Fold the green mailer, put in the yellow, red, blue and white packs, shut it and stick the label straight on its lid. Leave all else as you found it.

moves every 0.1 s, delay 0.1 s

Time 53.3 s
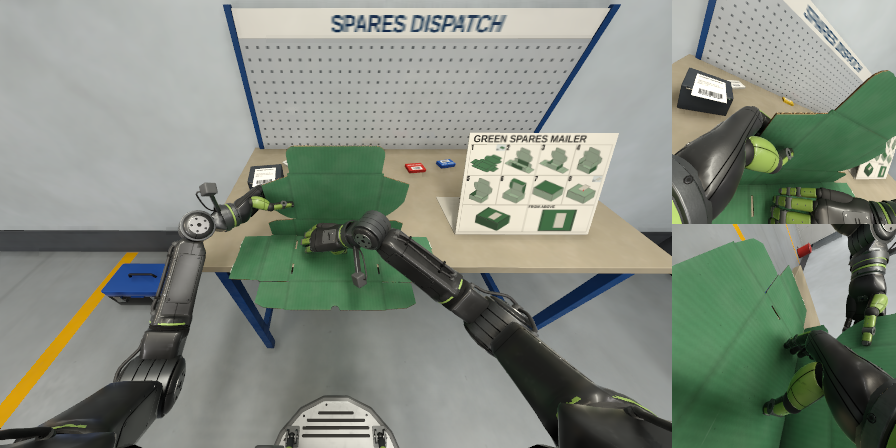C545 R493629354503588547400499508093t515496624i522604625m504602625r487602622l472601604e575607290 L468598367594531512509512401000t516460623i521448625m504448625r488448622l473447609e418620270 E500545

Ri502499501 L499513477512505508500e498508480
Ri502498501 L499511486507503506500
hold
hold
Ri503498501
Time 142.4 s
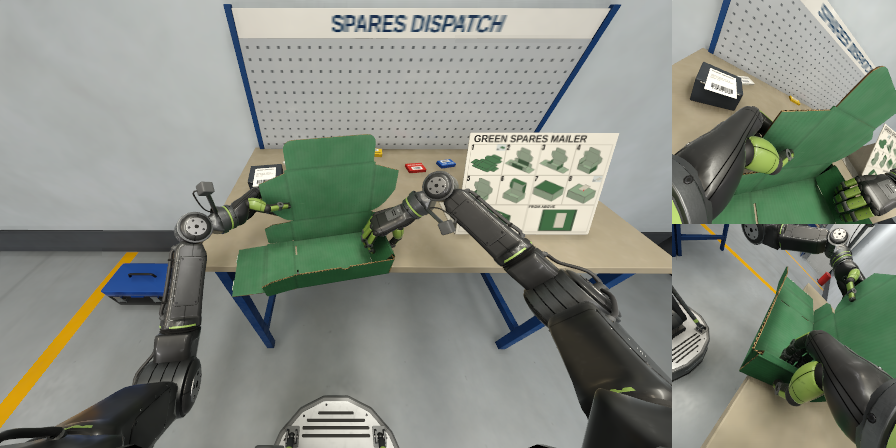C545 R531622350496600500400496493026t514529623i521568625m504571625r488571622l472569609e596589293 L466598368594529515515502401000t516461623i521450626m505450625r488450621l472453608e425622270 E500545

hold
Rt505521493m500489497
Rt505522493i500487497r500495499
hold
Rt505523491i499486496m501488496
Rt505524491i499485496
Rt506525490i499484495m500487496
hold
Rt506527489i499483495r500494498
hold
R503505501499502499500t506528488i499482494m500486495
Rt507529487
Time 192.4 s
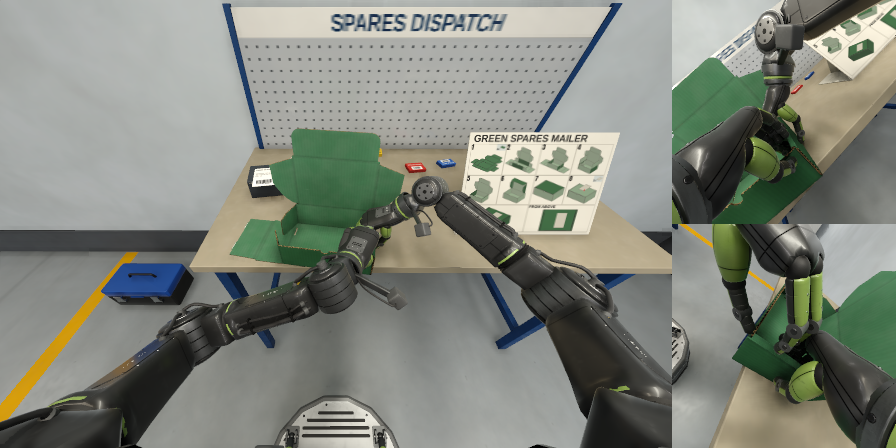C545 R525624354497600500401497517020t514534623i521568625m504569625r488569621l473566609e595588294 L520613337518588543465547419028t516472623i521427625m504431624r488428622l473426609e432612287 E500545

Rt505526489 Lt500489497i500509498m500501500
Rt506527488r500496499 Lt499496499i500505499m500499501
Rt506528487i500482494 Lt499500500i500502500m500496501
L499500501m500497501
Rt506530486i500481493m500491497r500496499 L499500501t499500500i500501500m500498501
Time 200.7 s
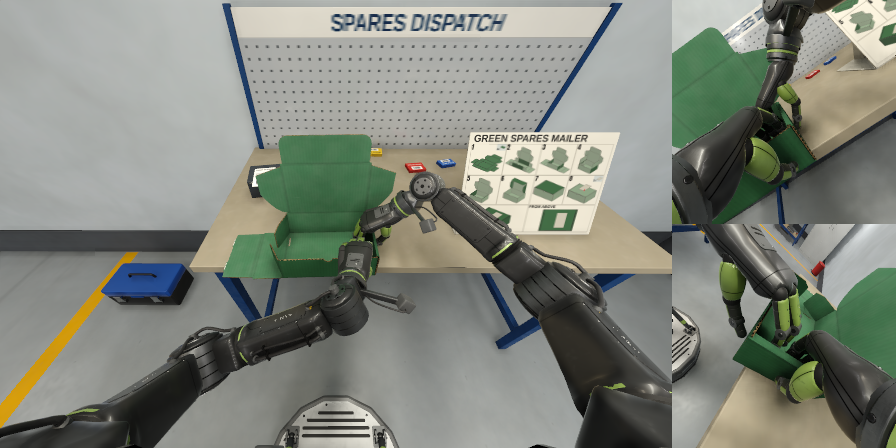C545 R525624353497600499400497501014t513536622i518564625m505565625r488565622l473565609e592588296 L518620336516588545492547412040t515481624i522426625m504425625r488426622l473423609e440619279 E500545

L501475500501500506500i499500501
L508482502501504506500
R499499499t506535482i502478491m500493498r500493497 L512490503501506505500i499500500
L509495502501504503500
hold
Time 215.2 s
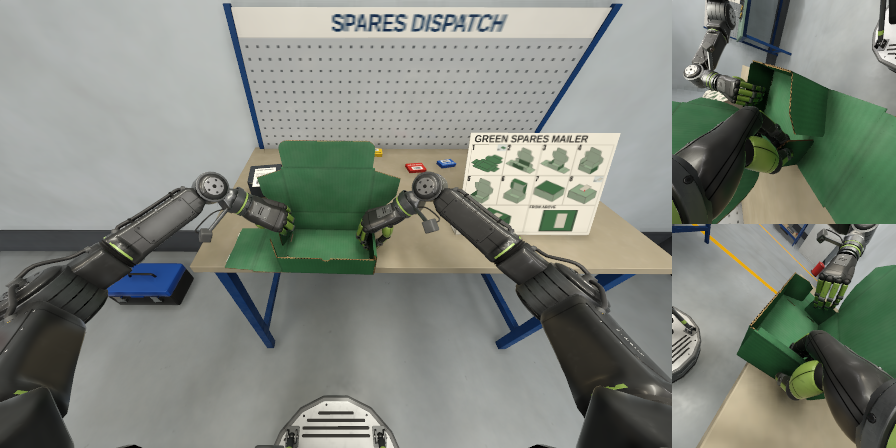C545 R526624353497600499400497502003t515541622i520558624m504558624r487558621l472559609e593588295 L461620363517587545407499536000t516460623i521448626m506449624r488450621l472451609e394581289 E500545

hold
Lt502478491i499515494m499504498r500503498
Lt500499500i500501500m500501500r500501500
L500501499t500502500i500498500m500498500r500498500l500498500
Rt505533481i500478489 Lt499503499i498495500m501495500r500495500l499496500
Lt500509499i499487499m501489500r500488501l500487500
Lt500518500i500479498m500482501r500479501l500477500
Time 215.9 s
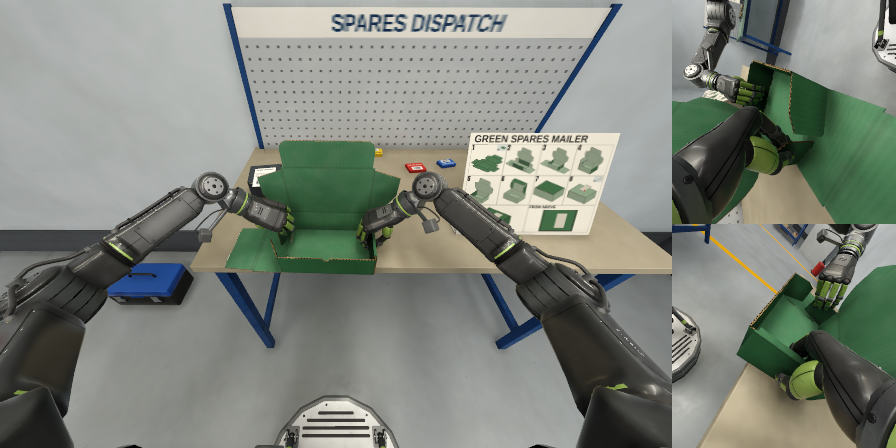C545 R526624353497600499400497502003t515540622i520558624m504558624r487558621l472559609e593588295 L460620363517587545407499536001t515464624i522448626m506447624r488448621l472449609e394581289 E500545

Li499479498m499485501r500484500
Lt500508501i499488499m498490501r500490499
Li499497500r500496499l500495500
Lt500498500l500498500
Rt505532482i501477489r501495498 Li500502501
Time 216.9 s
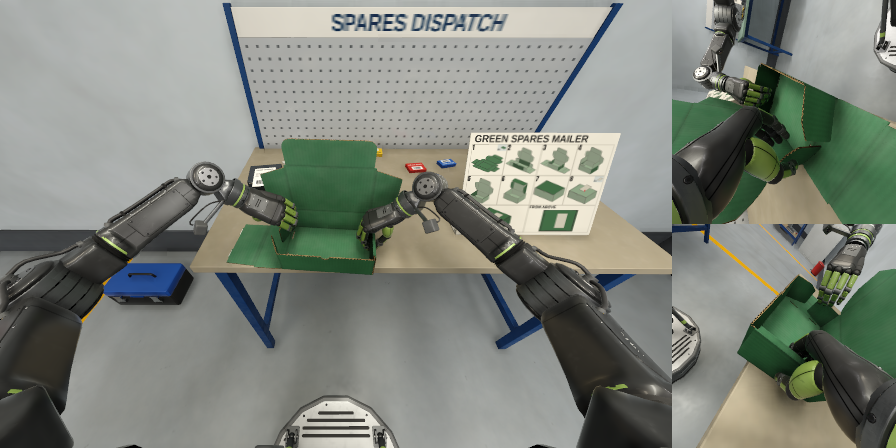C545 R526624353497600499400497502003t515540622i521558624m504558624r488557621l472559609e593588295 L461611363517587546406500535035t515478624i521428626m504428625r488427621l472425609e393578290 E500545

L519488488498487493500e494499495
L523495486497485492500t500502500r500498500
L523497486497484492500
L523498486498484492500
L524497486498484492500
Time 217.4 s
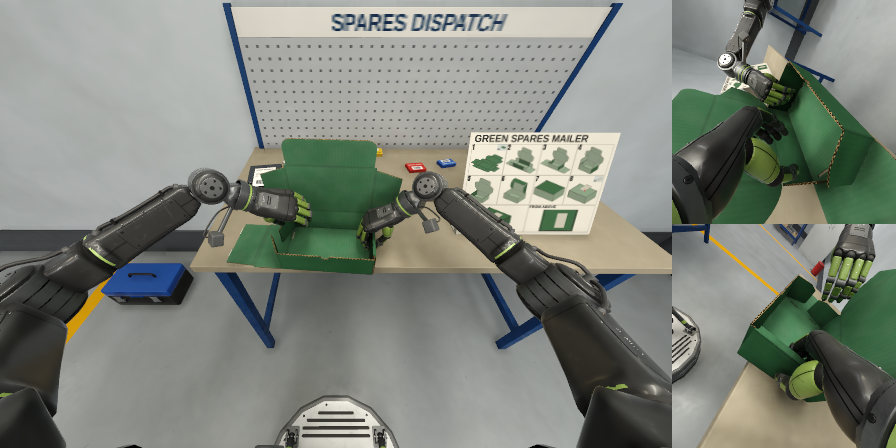C545 R526624353497600499400497502003t515540622i521558624m504558624r488557621l472559609e593588295 L473606356515587546401514506048t515485624i521421626m504421625r487421621l472420609e389578286 E500545

Rt503532482i499478489 L524497486498484492500
L524497486497484492500
L524497485497483491500
L523497486498483491500
L521496487498484492500
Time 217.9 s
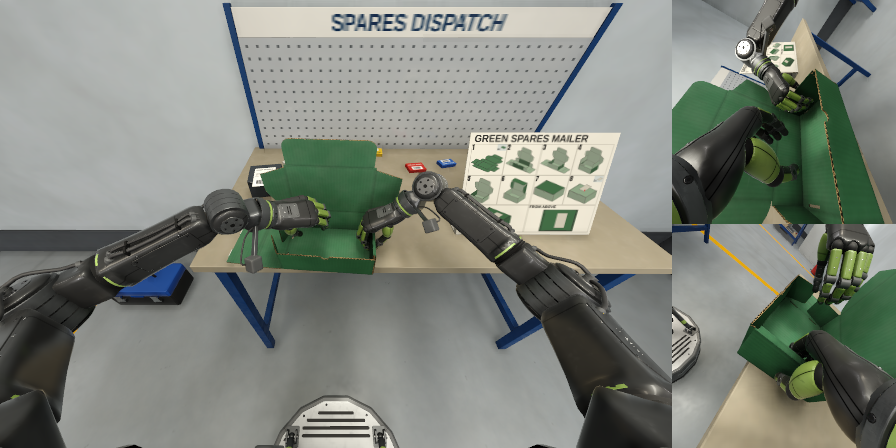C545 R526624353497600499400497502003t515540622i521558624m504558624r488557621l472559609e593588295 L484605350514587547406527478048t515485624i521421626m504421625r487421621l472420609e391581286 E500545

L519497489497484492500
L516497491498483492500
Rt503531483 L515497492498483492500
L514496492498483492500
L514497492498484492500
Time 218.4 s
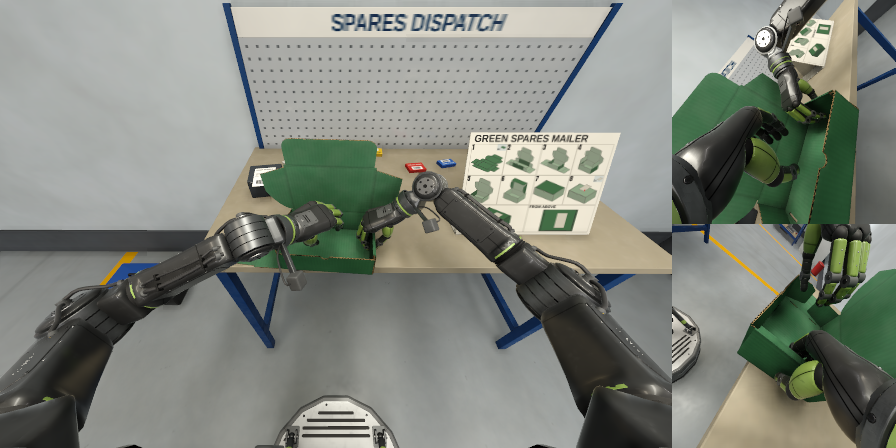C545 R526624353497600499400497502003t515540622i521558624m504558624r488557621l472559609e593588295 L495604345512587547425539446048t515485624i521421626m504421625r487421621l472420609e402596286 E500545

L514497492498484492500
L514497492498484492500
L515497492498483492500
L515498492497483493500
L514498492497484493500
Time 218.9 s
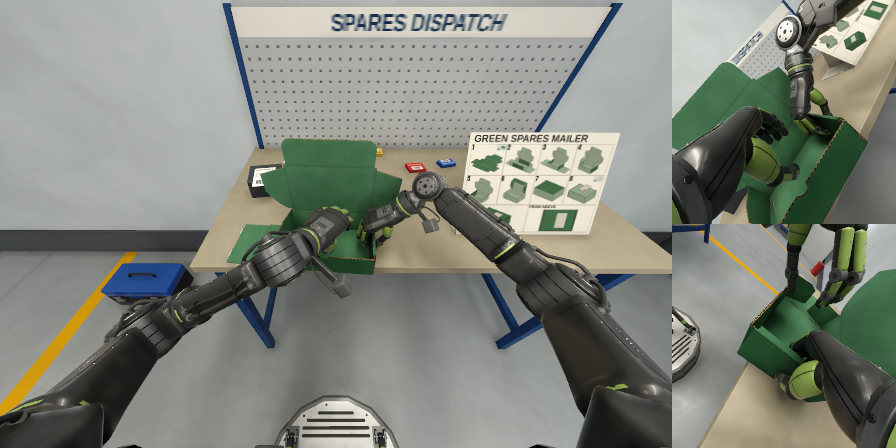C545 R526624353497600499400497502003t515540622i521558624m504558624r488557621l472559609e593588295 L502603341511588547450546427048t515485624i521421626m504421625r487421621l472420609e415606287 E500545

L519500491498485493500
L527502488498485493500e545513499
Rt502531484 L533509487498487494500t500499500i500501500m500501500r500501500l500501500e545511497
L535518489499490495500e539511492
L527519492499493497500e527509491
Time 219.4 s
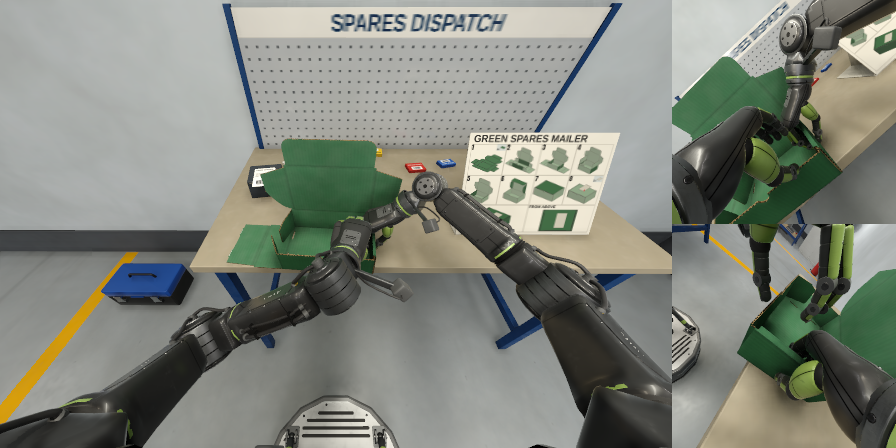C545 R526624353496600499400497502003t515540622i521558624m504558624r488557621l472559609e593588295 L517608335510588546479547414047t515484624i521422626m504422625r487422621l472420609e441615285 E500545

L512509496
hold
hold
hold
hold
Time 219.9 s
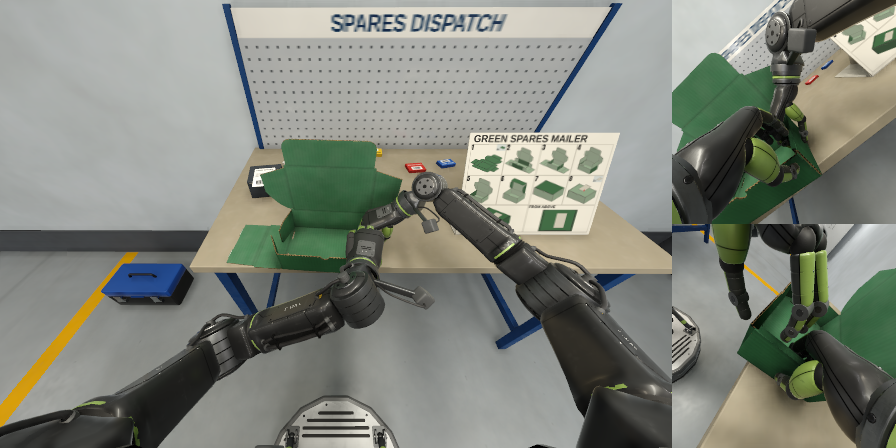C545 R526624353497600499400497502003t515540622i521558624m504558624r488557621l472559609e593588295 L521610335510588546482547413047t515484624i521422626m504422625r487422621l472420609e445616283 E500545

hold
L498499499
hold
hold
hold
L500502502503503499500t500496500i500503499m500501500r500504500l500503500
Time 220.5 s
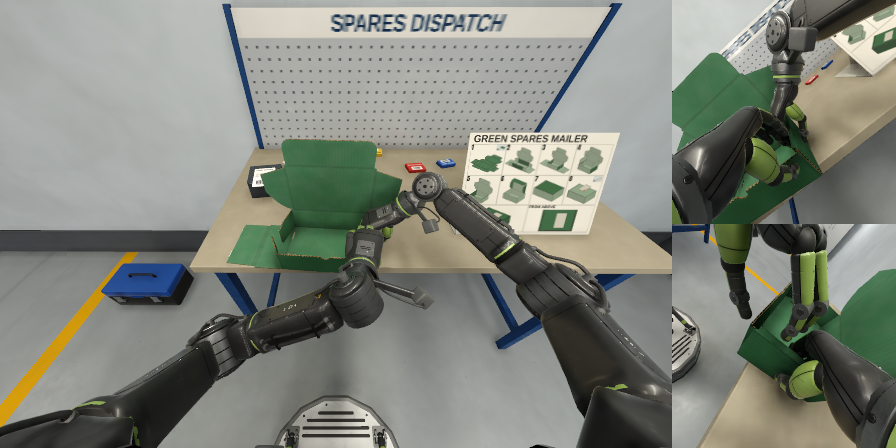C545 R526624353497600499400497502003t515540622i521558624m504558624r488557621l472559609e593588295 L520610335510588546482547413047t515484624i521422626m504422625r487422621l472420609e444616283 E500545

L500504505506506499500t501481497i500511498m500505499
L499503504504505499500t500493499i500504499m500502499r500503500
L499500503t501478495i500511498m500506499r500504500l500504500
L500499504t499503501i500496501m500501501r500500501l500501500
L500499505t499504501r500499500
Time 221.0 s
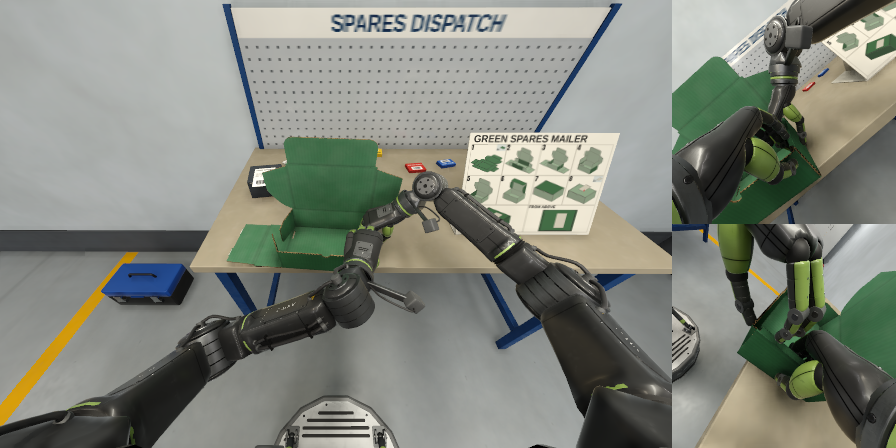C545 R527624354497600500400497502003t514540622i521558624m504558624r488557621l472559609e593588295 L521612337514586549477551417032t516476623i521431624m504427624r487427621l472425609e440616283 E500545

L500499506
L499500505l500499500
L498502503t499496500
L497504502t499494500
L496505502t498493500
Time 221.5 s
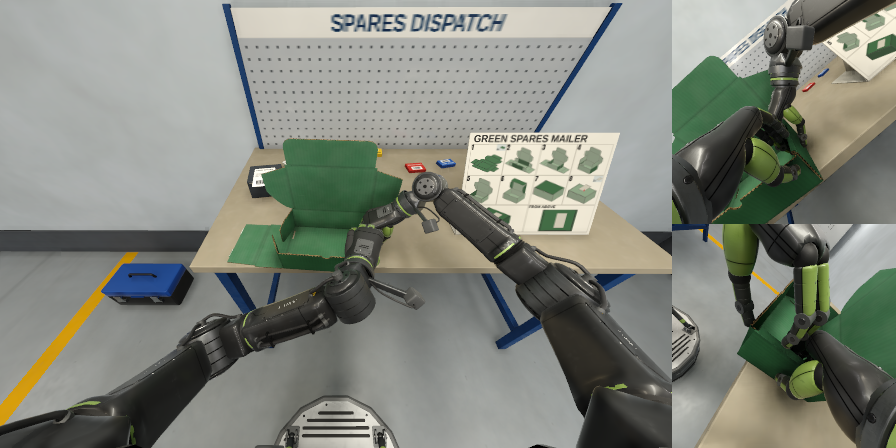C545 R526624354497600500400497502003t514540623i521558624m504558624r488557621l472559609e593588295 L521612338514586549477551417045t516486625i521426625m504427626r487425621l472424609e440616283 E500545

L496505502t498491500
L496506502t498490500
R498497496500499500500 L497506502
Rt503533483i499475488m501487494r500495498l500497500 L497506502t500490498i500505499m500503499r500507500l500506500
L496507503t500492498
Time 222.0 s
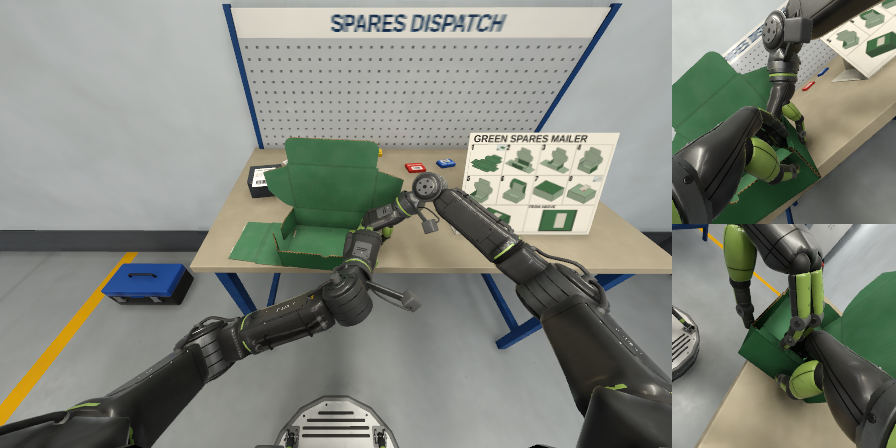C545 R527625354497600500400497502003t514540623i521558624m504557624r488556621l472559609e593588295 L521614338514586549477551417044t515484625i521424625m504427626r487425621l472424609e439617282 E500545

L496507503i500507499
Rt504534481i499475487 Lt499493499
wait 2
Ri498476488 L497506503
L498505504499500501500
L498504505
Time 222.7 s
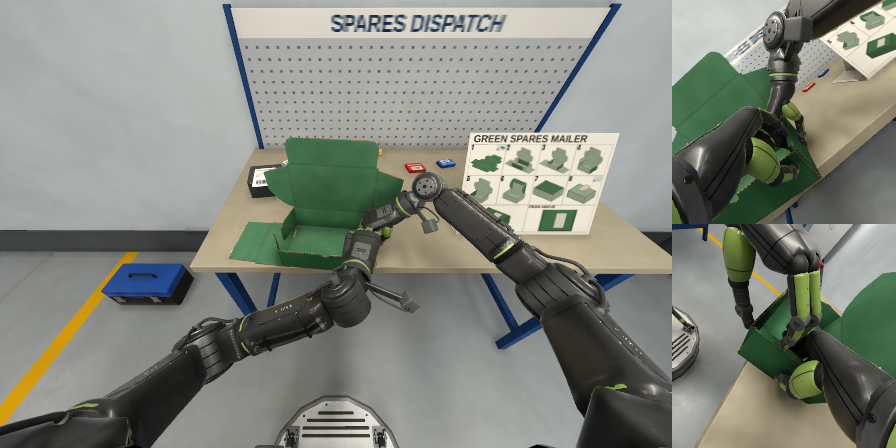C545 R526625354497600500400497502003t514539623i521557625m504556624r487556620l472556609e593588295 L521614338515585550477552418042t516484624i521424625m504429625r487432621l472430609e438617282 E500545

L498503506500500501500i500506500
L498503506500500501500i500504500
L497502506500501501500t499489499
hold
hold
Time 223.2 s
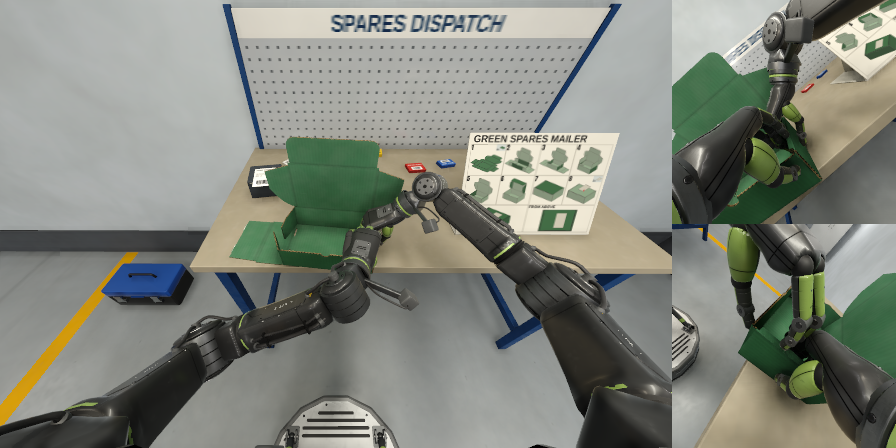C545 R527625354497600500400497502003t514539623i521557625m504556624r487555620l472556609e593588295 L521613339516585549475552418044t516487624i521427625m504430625r487432621l472430609e438616283 E500545

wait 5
Rt503529486i499481491m501490494r501498499
Rt501522491i499484493m501492495
Rt501519493i499486495m501493496r500499500
Rt501517494i499488496
Rt501516494i500487495m500494497r499500500
R498498495t502515494i500488495m500495497
Rt502514495i499489496
Ri499490496m500496498r501499500
Rt502513495i499491496
R498498495 Lt497488499m500499500
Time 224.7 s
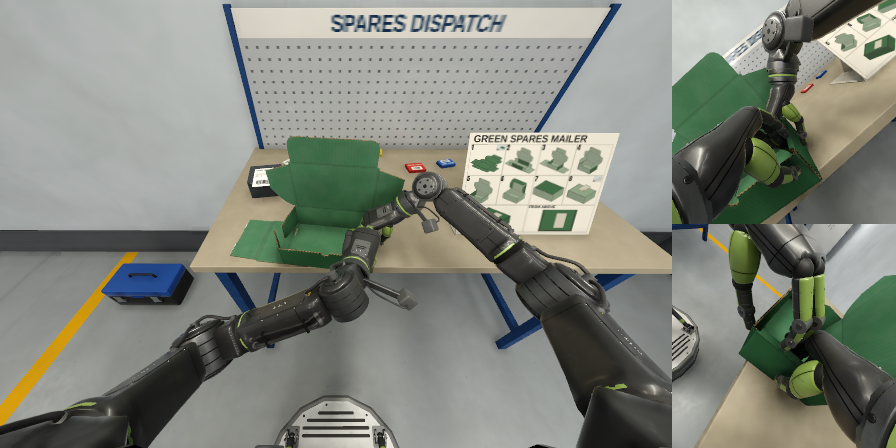C545 R526624354497600500400497502005t513537624i521557625m504556624r487555621l472556609e593588295 L521613339516585549475552418043t516487624i521427625m504430624r487432621l472430609e437616283 E500545

hold
Rt503513496
Rt504513496m500497499 Lt498489499
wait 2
L498504503
L497505503
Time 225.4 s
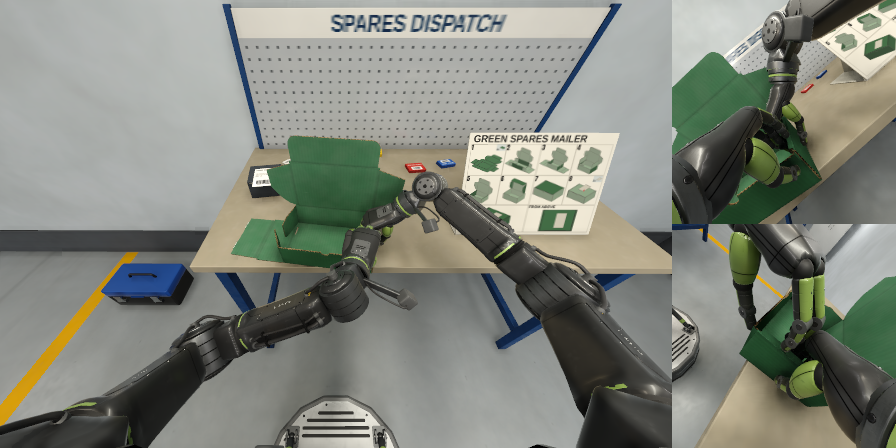C545 R526624354497600500400497502005t513537624i521557625m504556624r488555621l472556609e593588295 L521613339516585550475552419043t515487624i521427625m504430624r487432621l472430609e437616283 E500545

L497506502
L497507502
L497508502499499501500
L497509502
Rt505514496l500499500 L497510502t500492500
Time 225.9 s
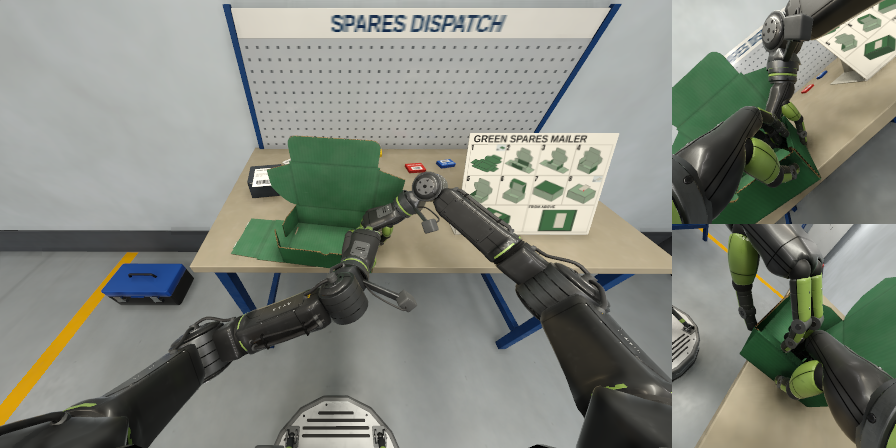C545 R526624354497600500400497502005t513537624i521557625m504556624r488555621l472556609e593588296 L521614339516585550475553419041t515483624i521425625m504430624r487432621l472430609e437617282 E500545

L496511502
hold
L497511502
hold
hold
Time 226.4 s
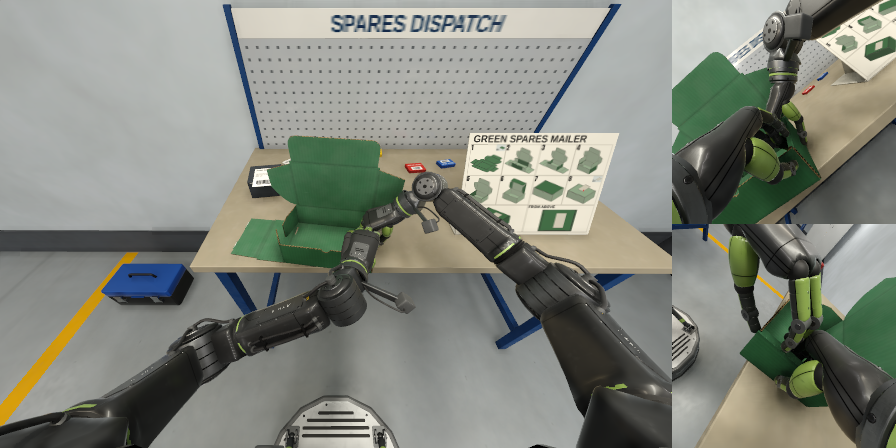C545 R526624354497600500400497502005t513537624i521557625m504556624r488555621l472555609e593588296 L521614339517584552475554420037t515479624i522424625m504429624r487432621l472430609e436617282 E500545

Rt507519493i500488495m501496498r500499500 L498504501e502497505
Rt509532484i499481491m501492496r500497499 L500498500
R498498495500497500500t510540477i498476488m501489495r501496498 L501497499498497501500
R498498494500495500500r501496498 L502498497499495501500
R498498494500495500500t507540477i497475488m501489495 L502499496499495501500
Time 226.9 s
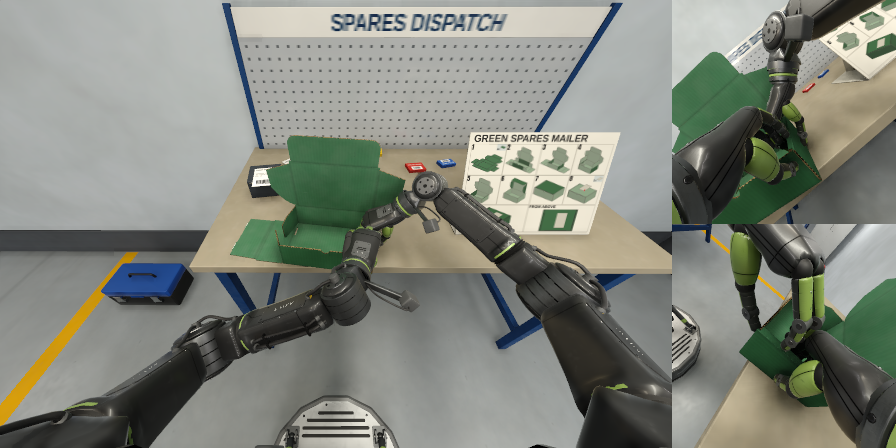C545 R526624353497600500400497500003t515538624i522557625m504555624r488554620l472555609e593588295 L521613338515585550477553418037t514481624i521427625m504431624r487432621l472430609e438616282 E500545

R498498495500495500500r500497499 L502499497499495500500t501495499
R498499496500494500500m500489494 L501500497499495500500t501493499i500505500m500501501r500502500l500503500
R497499496500494500500i498475487 L501500497500495500500i500504500
R498499495500495500500 L502500497500495500500t501495500r500502500
R498498495500495500500 L500498496499495500500t501497500i500502500
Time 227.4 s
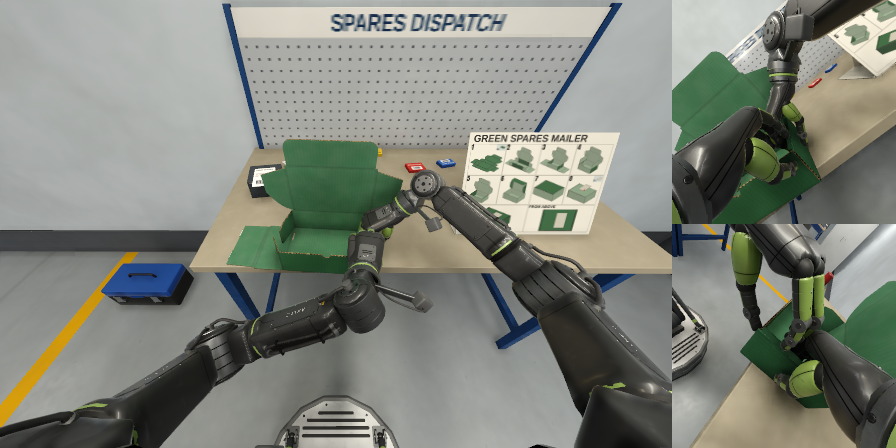C545 R526624352497600499401497490003t515538624i521557625m503555624r488553620l472555609e591587296 L522613337509585551485552416035t514480624i521428626m504432625r487434621l472432609e445618281 E500545

Rm502491495 L487488493t500499500i500501500r500499500l500499500
L471477492t500501500i500498500m500498500r500498500l500498500e484496504
L459475494500499500500t500505500i500495500m500495500r500494500l500494500e472495504
Rm501489495 L453480496t500516500i500484500m500482500r500479500l499479500e466496501
L452483498t500521500i500479500m500476500r500477501l498475498e462496498
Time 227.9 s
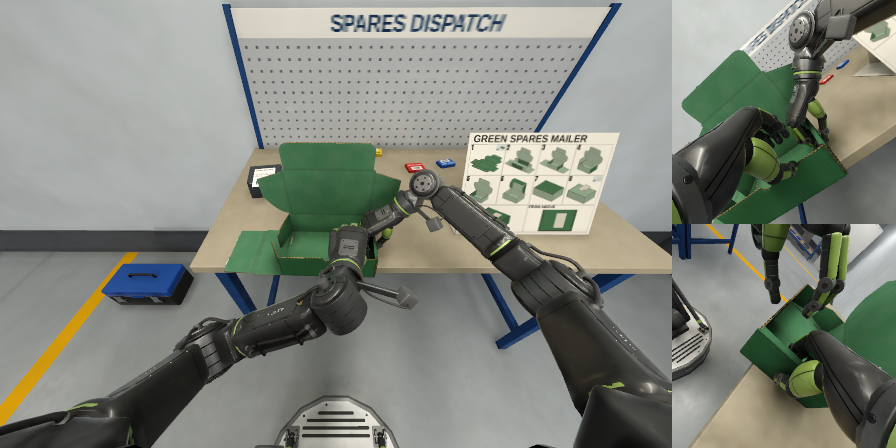C545 R526624351497600499401497487003t515538624i522557625m504555624r488553620l472555609e591587297 L509605334508586551488552415040t515482624i521425626m504428625r487430621l472428610e439617282 E500545

L453484498t500517500l500480496e461494497
L458485499499502501500r500489500
L466488500497504502500r500494499
L481494504494507503500
L495500507492511505500
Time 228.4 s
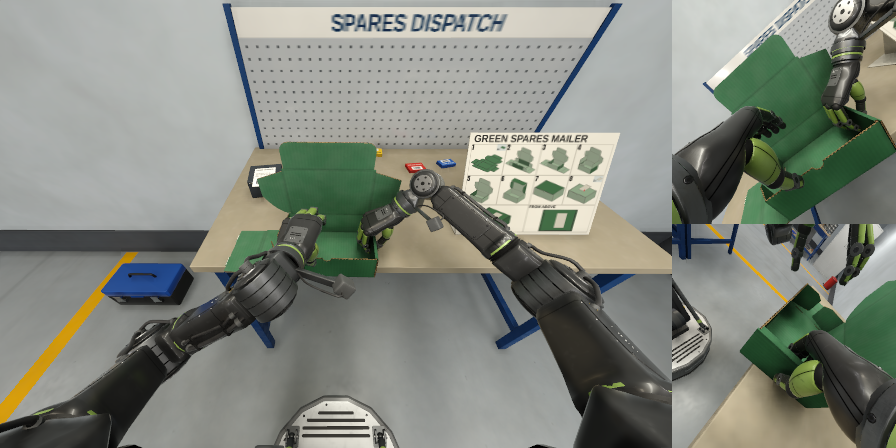C545 R526624351497600499401497487003t515538624i522557625m505555624r488553620l472555609e591587297 L487598334509588548483548414080t515501624i521406626m504406625r487406622l473408608e419613281 E500545

L501502508490513506500
L502503507490513506500
L502503507490513505500
L502502507490513505500
L502502507490513505500
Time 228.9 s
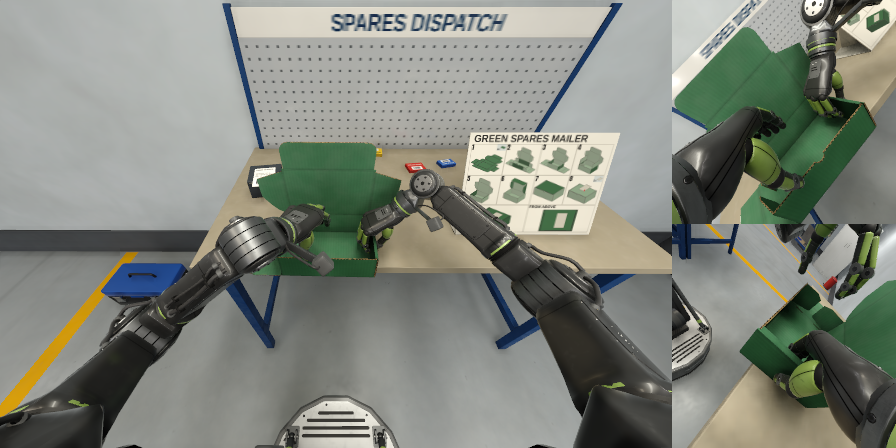C545 R526624351497600499401497487003t516538624i522557625m505555624r488553620l472555609e591587296 L488600338508596526455527415080t515501624i521406626m504406625r487405621l473408608e414604287 E500545

L503503507490513505500
L503503507490513505500
L502503508490513505500
L501508511491511504500
L501516515493509503500
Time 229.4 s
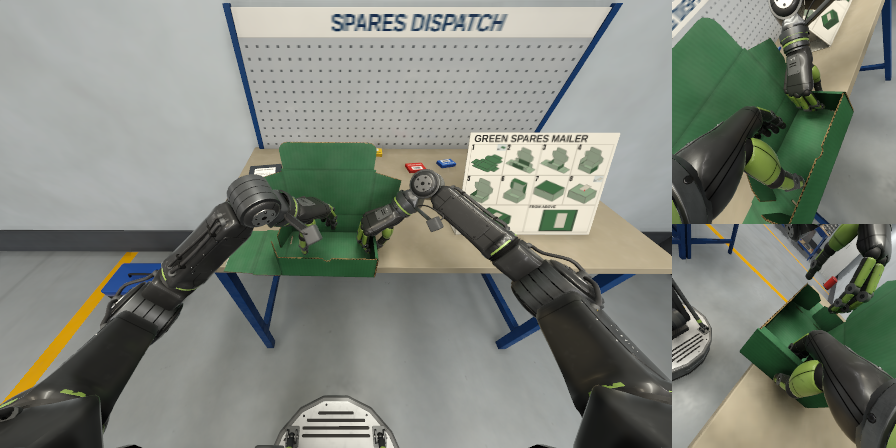C545 R526624351497600499401497487003t515538624i522557625m505555624r488553620l472555609e591587296 L489602342503600507436508424080t515501624i521406626m504406625r487405621l473408608e415599293 E500545

L499527521495506502500
L498536525497504501500
L499542519499502501500
L499543510
L499532502501500500500
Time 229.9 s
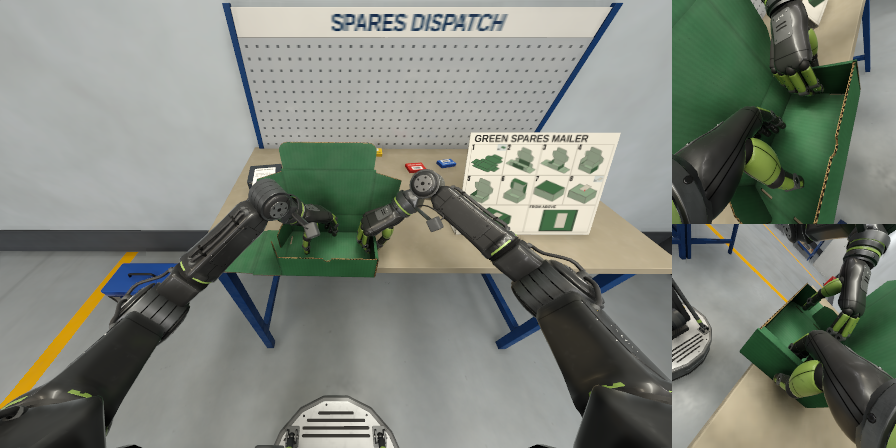C545 R526624351497600499401497487003t515538624i522557625m505555624r488553620l472555609e591587296 L489623353500600500429500430080t515501625i521406626m504406625r487405621l473408608e417602291 E500545

L499520499
L500512499
L500510499
L499506499
hold
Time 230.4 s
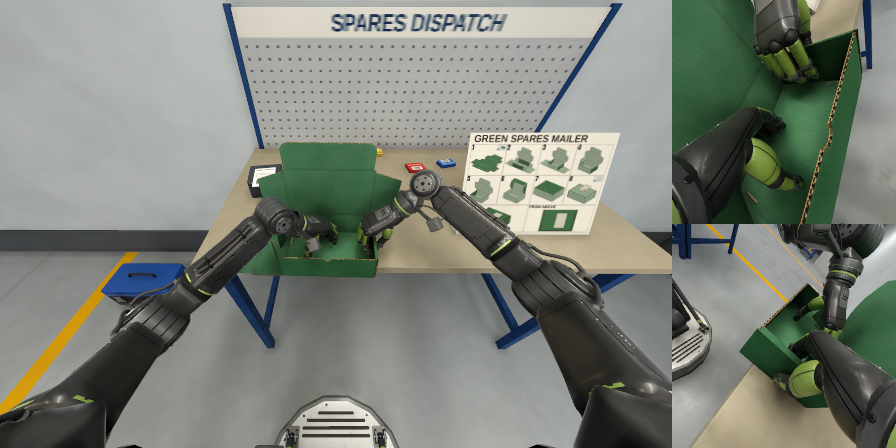C545 R526624351497600499401497487003t515538624i522557625m505555624r488553620l472555609e591587297 L489629354500600501429500430080t515502624i521406626m505407625r487405621l473408608e417604289 E500545

Lt500499500m499498501
hold
Lt500498500
hold
Lt501498500
R499498500 Lm499497501
hold
Lt501497501
hold
Lm499496501
Rt502521491i499486494m500494497r500499500 Lm499496500
Rt499500500i500499500m500499500r500499500 Lt501497500
Rt500498500i500502500m500502500r500502500l500502500
Rt500497500i499504500m500504500r500505500l500505500
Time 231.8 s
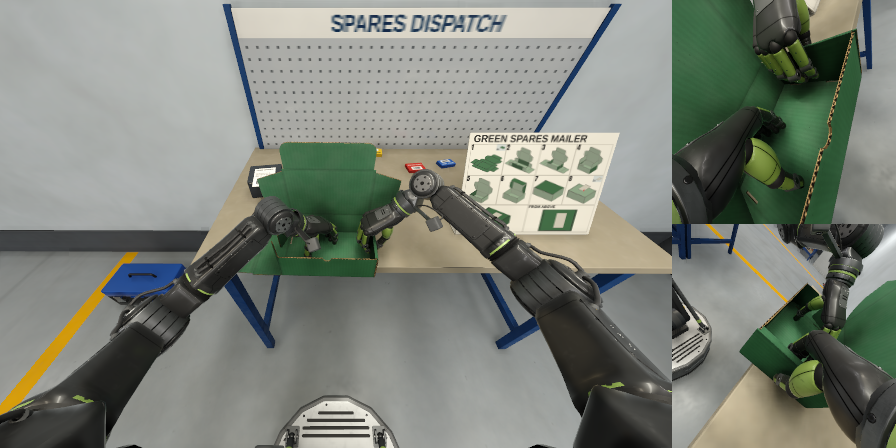C545 R526624352497600499401497487004t516537624i522558625m505555624r488553621l472555609e591587297 L489629354500600501429501430080t515501624i521406626m504406625r487405621l473408608e417604290 E500545

Rt500493499i500508500m500509500r500510500l500509500
Rt500493499i499508499m499509500r500509501l500509500
Rt500494500i499506500m499508501l500507500 Lm499497501
Rt500498501i499504500r500503501 Lt501497501
Ri499501500m500500501
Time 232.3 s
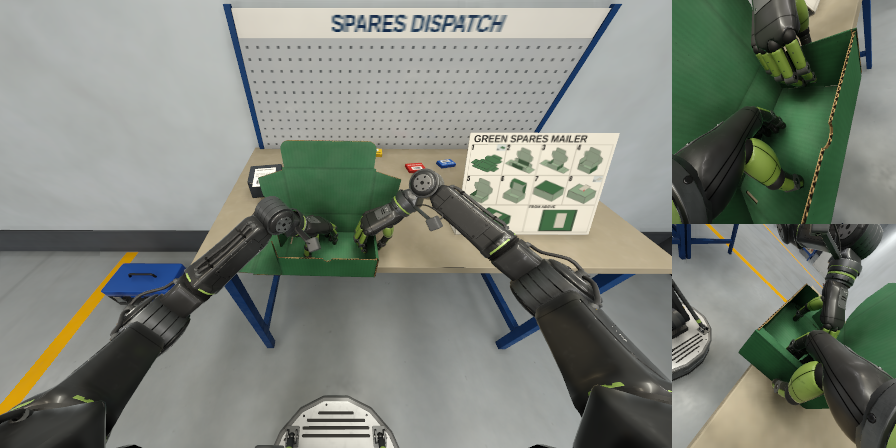C545 R526624352497600499401496487025t515528624i521569625m504567625r488564621l472566609e591587297 L489629354500600501429501430080t515501624i521406626m504405625r487405621l473408608e417604290 E500545

Rt500501500m500498500
Ri500498500
hold
Ri500497500m500498499
Ri500497500 Lt500497500
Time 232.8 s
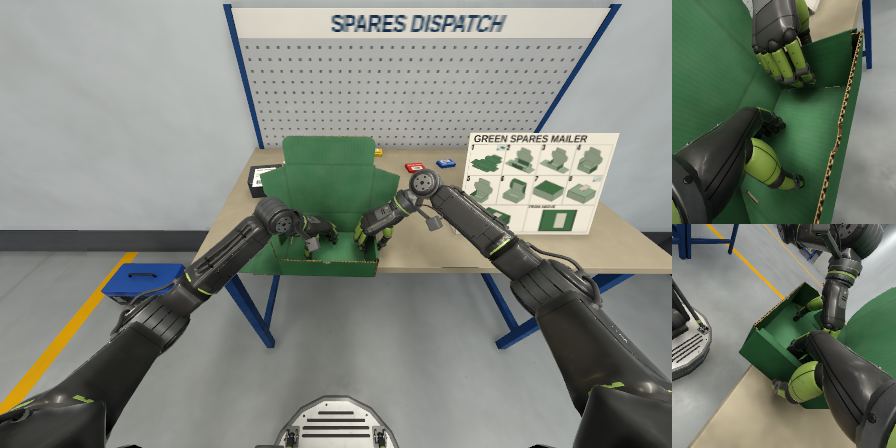C545 R526624352497600499401497487024t515529624i521569625m504567626r488565622l472567609e591587297 L489629354500600501429501430080t515501625i521406626m504405625r487405621l473408608e417604290 E500545

Rm500498499
Ri500497499
hold
L499494499t500487500i500511500m500511500r500512500l500513501
Ri501497500 L499473499m500512500
